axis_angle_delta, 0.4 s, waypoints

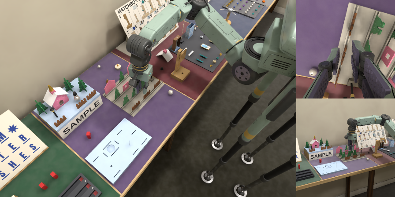R 618 226 121, -1 -1 -100, 100 4 -1, 20. Base. Camera 350 707 827, 25 -52 -82, -90 -44 0

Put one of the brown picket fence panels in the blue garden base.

position: 1.4 3.7 -4.2; rotation: 0.06 -0.03 -1.00 14.2
base: 0.0 0.0 0.0
